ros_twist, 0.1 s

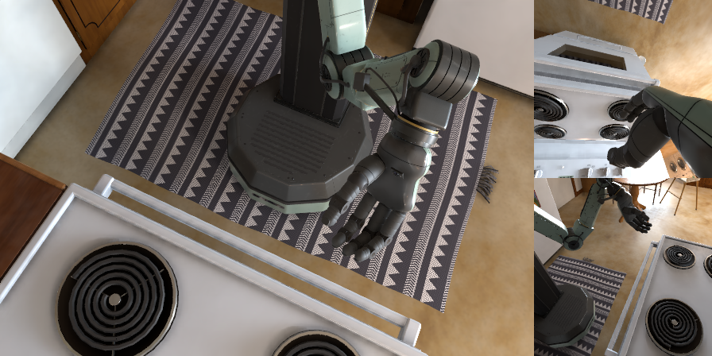R 609 273 1114, 94 -31 -12, 1 37 -93, 67, tips 20 14 148, 27 99 150, 5 101 150, -16 100 145. Camera 828 262 1755, -35 -17 -92, -43 90 0

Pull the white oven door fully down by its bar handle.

twist: {linear: {x: -0.049, y: 0.076, z: 0.026}, angular: {x: -0.40, y: -0.11, z: 0.37}}
gripper: {position: 0.066}
thumb: {thumb_x: 0.000, thumb_y: 0.000, thumb_z: 0.000}
index: {index_x: 0.000, index_y: 0.000, index_z: 0.000}
middle: {middle_x: 0.000, middle_y: 0.000, middle_z: 0.000}
ring: {ring_x: 0.000, ring_y: -0.024, ring_z: 0.000}
